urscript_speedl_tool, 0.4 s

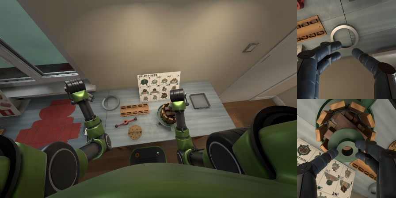R 201 697 355, -2 100 -3, -62 -4 -79, 29, tips 0 -23 144, 12 23 146, -12 23 146. L -444 637 383, 4 98 17, -97 0 25, 19, tips 0 19 145, 12 -17 147, -12 -18 147. Base. Head -6 59. Camera 950, 0 86 51, 100 0 0

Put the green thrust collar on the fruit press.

speedl(in_tool([-0.003, -0.003, 0.021, -0.03, 0.03, 0.00]), a=5) # right
rq_move(225) # right
set_thumb([0.000, 0.000, 0.000]) # right
set_index([0.000, 0.000, 0.000]) # right
set_middle([0.000, 0.000, 0.000]) # right
speedl(in_tool([0.000, 0.000, 0.000, 0.00, 0.00, 0.00]), a=5) # left
rq_move(217) # left
set_thumb([0.000, 0.000, 0.000]) # left
set_index([0.000, 0.000, 0.000]) # left
set_middle([0.000, 0.000, 0.000]) # left
set_base([0.000, 0.000, 0.000])
set_head([0.00, 0.00])
